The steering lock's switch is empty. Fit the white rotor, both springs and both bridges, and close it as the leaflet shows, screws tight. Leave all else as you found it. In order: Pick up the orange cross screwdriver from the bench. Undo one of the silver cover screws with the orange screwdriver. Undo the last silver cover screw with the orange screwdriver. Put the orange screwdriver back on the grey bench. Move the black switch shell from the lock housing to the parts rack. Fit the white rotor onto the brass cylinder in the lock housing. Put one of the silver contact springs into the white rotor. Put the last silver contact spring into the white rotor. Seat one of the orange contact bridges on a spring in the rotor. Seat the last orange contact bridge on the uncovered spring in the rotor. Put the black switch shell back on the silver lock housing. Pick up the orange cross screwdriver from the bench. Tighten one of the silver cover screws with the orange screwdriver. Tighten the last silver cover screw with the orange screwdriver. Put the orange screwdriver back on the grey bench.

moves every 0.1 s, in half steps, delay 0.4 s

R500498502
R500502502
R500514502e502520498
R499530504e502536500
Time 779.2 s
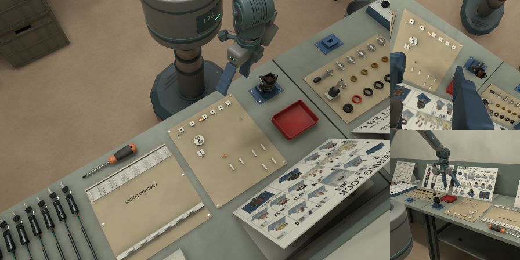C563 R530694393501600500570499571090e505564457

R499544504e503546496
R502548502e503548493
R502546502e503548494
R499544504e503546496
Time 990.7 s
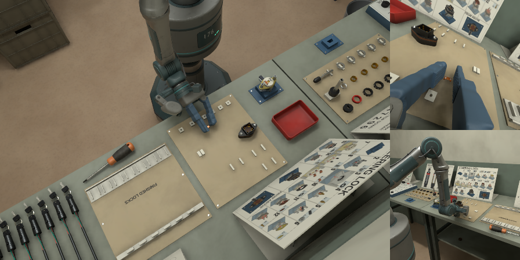C563 R501737366550545426422486439020e471614427

hold
hold
hold
hold
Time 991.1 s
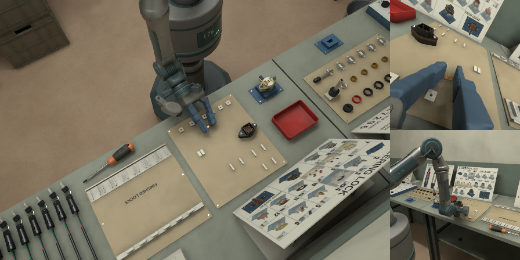C563 R501737366550545426422486439020e471614426

R501498504
R503496505
hold
R502498502500500500500
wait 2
R500496502500500500492
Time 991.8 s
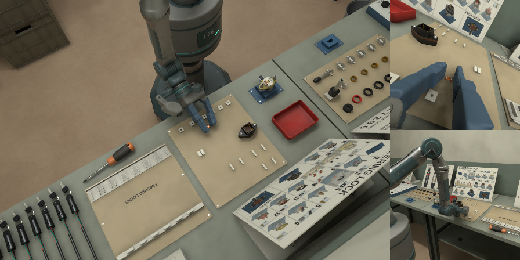C563 R502737366550545426422486439020e471614426

hold
hold
hold
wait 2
R500498502500500500497
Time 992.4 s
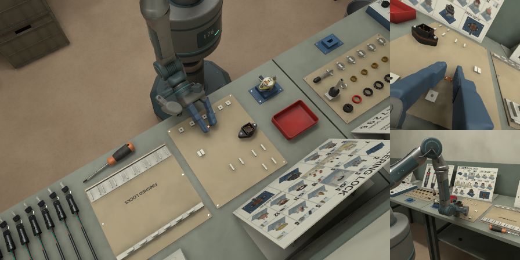C563 R502737366550545426422486439015e471614427

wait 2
R505478505498498500500
R516460511498492500500
R549456534495470495500
R581464554493448493500
R599470566492434490500
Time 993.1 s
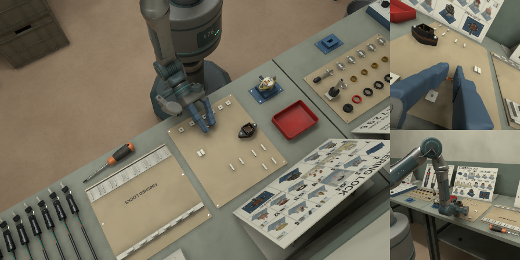C563 R502737366550545426422486439014e471614426

R608470574490428490500
R609470578493426493500
R607470579496426497500
R605472579498426500500
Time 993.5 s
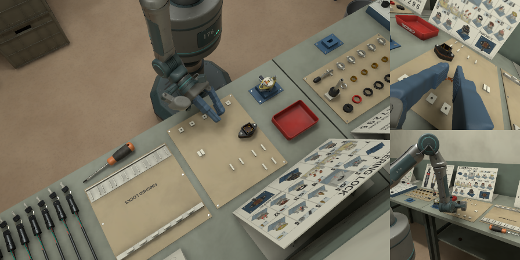C563 R514729374569540440440486421014e471610430

R601474578499426504500
R596474575500428508500
R588476570500434512500
R574482559498444510500
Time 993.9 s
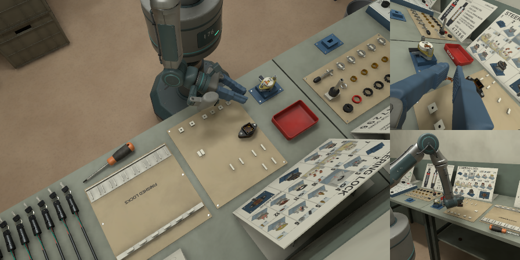C563 R538723390592536483488484402014e478609429

R556490545498456508500
R531506528501476504500
R512516512
R501514504
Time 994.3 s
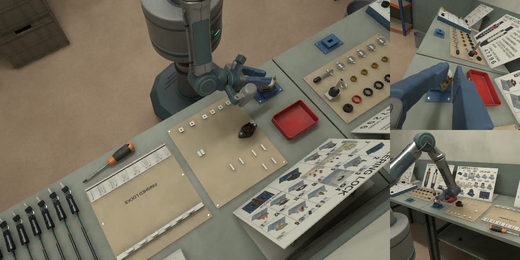C563 R558718406586543528538485409014e494607431

R500504502
hold
hold
hold
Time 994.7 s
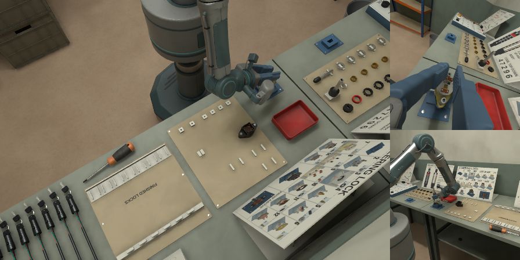C563 R564720411579545541552486415014e502609431

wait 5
R499502504498500502500
R499506504
R502508502
R500506502
R500502502
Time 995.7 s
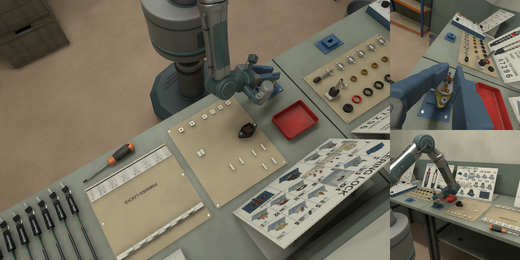C563 R564721410580544541551486415014e502610430

hold
hold
hold
hold
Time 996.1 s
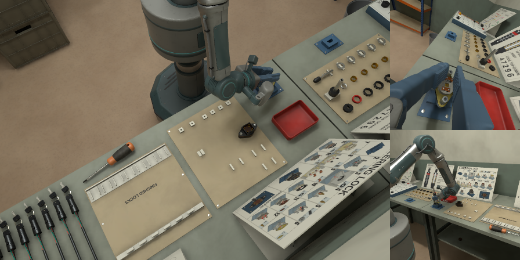C563 R564723411579545541551486415014e502611430

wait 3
R499500504
hold
R502500502
R502500502
hold
hold
R500500502
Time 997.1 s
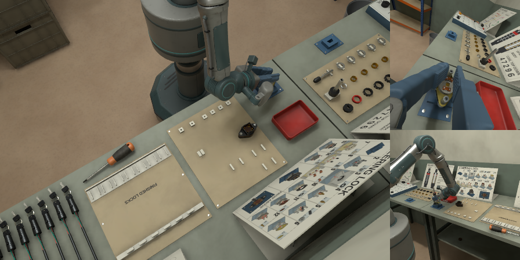C563 R564723411579545541551486415014e502611429

hold
hold
hold
hold
